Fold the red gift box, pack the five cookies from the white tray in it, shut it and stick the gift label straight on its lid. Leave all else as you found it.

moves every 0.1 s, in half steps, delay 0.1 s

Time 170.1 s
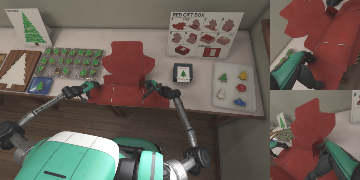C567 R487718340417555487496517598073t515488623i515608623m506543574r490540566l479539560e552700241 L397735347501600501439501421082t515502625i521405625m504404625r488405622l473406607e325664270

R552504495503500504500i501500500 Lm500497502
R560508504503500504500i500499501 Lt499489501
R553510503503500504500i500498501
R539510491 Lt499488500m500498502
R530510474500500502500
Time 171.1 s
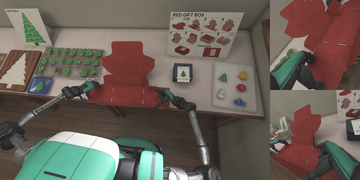C567 R506721325415552492497512599072t515488623i515606624m506543574r490540566l479539560e559694222 L397735347501600501439502421082t515502624i521405625m504404625r488405622l473406607e325664270

R509510446 Lm501500502
R509508446501498504500
R509508448503498504500 Lt498485501
R509510450503496504500
R504514451 Lm500501502
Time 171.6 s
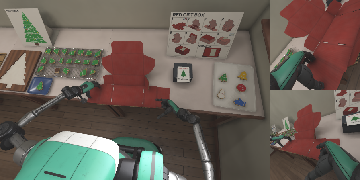C567 R509722307413550492496509600072t515488623i515606624m506543574r490540566l479539560e556692202 L397735347501600501439502420082t515502624i521405625m504404625r488405622l473406607e325664270

R494518452
R487520460 Lt498484501
R487518472 Lm500502501
R487514486
R485508496
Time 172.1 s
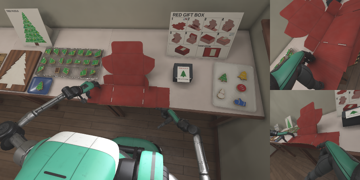C567 R508726296413549492495509600072t515488623i515606624m506543574r490540566l479539560e550692192 L397735347501600501439501421082t515502624i521405625m504404625r488405622l473406607e325664270

R476506502
R466506504 Lt499484501m501503502
R465504510 Lt499483501
R473500519e509498515
R485498529 Lm501504502
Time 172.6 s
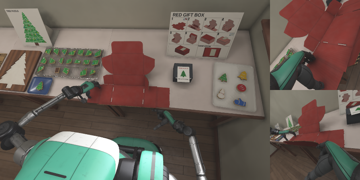C567 R501727296413549491495509599072t515488623i515606624m506543574r490540566l479539560e551692194 L397735347501600501439501421082t515502624i521405625m504404625r488405622l473406607e325664270

R495496539 Lt498483501
R500496547
R500496549 Lm500505503
R496498547 Lt498483501
R491498544i500503499 Lm500506503
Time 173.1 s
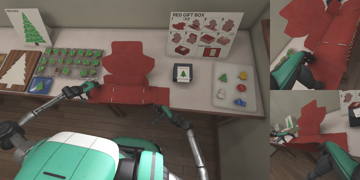C567 R500726305413549491494509599071t515488623i515603625m506543574r490540566l479539560e554694204 L397735347501600501439501420081t515501624i521405625m504404625r488405622l473406607e325664270

R485496541500498500500 Lm501505502
R480494536500494500500i500504498 Lt499484501
R475492531500490500500 Lm501505502
R470490526500488500500i500504499 Lm501506502
R467490518500488502500i501505498 Lt499485501
